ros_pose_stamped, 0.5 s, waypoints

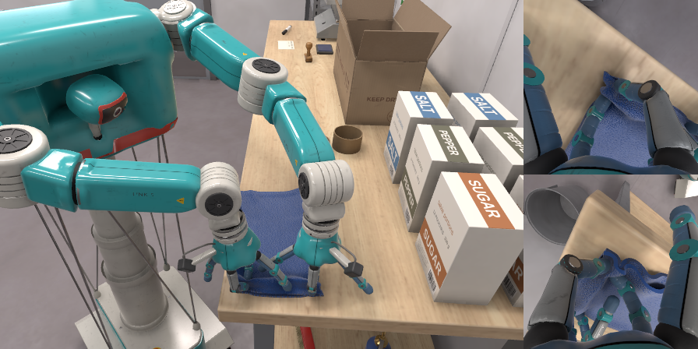R 550 61 913, 15 10 -98, -55 83 0, 3, tips 0 -9 120, 78 0 121, 0 7 118, -77 0 121. L 636 151 916, 9 -9 -99, 55 -83 12, 9, tips 0 14 124, 96 0 109, 0 -9 122, -97 0 108. Camera 890 -197 1482, -60 53 -60, 66 75 0
right_pose: {position: {x: 0.5505, y: 0.0613, z: 0.9130}, orientation: {x: -0.287, y: 0.954, z: 0.028, w: 0.086}}
right_gripper: {position: 0.0028}
right_thumb: {thumb_x: 0.0000, thumb_y: -0.0089, thumb_z: 0.1198}
right_index: {index_x: 0.0777, index_y: 0.0000, index_z: 0.1209}
right_middle: {middle_x: 0.0000, middle_y: 0.0073, middle_z: 0.1185}
right_ring: {ring_x: -0.0774, ring_y: 0.0000, ring_z: 0.1209}
left_pose: {position: {x: 0.6357, y: 0.1508, z: 0.9160}, orientation: {x: 0.955, y: 0.289, z: 0.027, w: 0.057}}
left_gripper: {position: 0.0094}
left_thumb: {thumb_x: 0.0000, thumb_y: 0.0141, thumb_z: 0.1242}
left_index: {index_x: 0.0958, index_y: 0.0000, index_z: 0.1090}
left_middle: {middle_x: 0.0000, middle_y: -0.0087, middle_z: 0.1223}
left_ring: {ring_x: -0.0966, ring_y: 0.0000, ring_z: 0.1082}

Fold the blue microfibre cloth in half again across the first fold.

right_pose: {position: {x: 0.5491, y: 0.0633, z: 0.9142}, orientation: {x: -0.287, y: 0.954, z: 0.031, w: 0.081}}
right_gripper: {position: 0.0000}
right_thumb: {thumb_x: 0.0000, thumb_y: 0.0130, thumb_z: 0.1031}
right_index: {index_x: 0.0763, index_y: 0.0000, index_z: 0.1217}
right_middle: {middle_x: 0.0000, middle_y: -0.0222, middle_z: 0.0920}
right_ring: {ring_x: -0.0755, ring_y: 0.0000, ring_z: 0.1221}
left_pose: {position: {x: 0.6354, y: 0.1513, z: 0.9165}, orientation: {x: 0.955, y: 0.289, z: 0.025, w: 0.060}}
left_gripper: {position: 0.0000}
left_thumb: {thumb_x: 0.0000, thumb_y: -0.0188, thumb_z: 0.0988}
left_index: {index_x: 0.0883, index_y: 0.0000, index_z: 0.1153}
left_middle: {middle_x: 0.0000, middle_y: 0.0283, middle_z: 0.0865}
left_ring: {ring_x: -0.0910, ring_y: 0.0000, ring_z: 0.1129}
